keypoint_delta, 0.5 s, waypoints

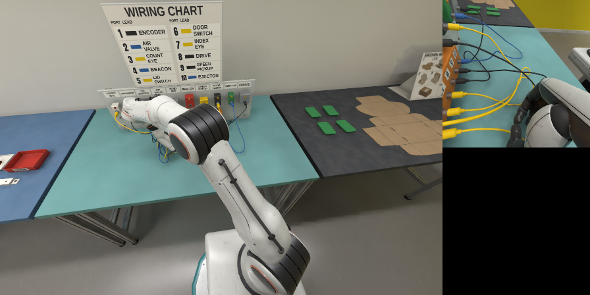R -208 623 587, -5 91 42, 90 22 -37, 0, tips 25 55 153, 26 78 155, 9 61 104, -14 57 92, -30 56 84. Base. Head -8 49. Camera 1503, 0 75 66, 100 0 0

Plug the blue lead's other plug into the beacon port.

R472509517499499500499499500t499497501i500503501m500500502r500500501l500500501 B500500500 E501500
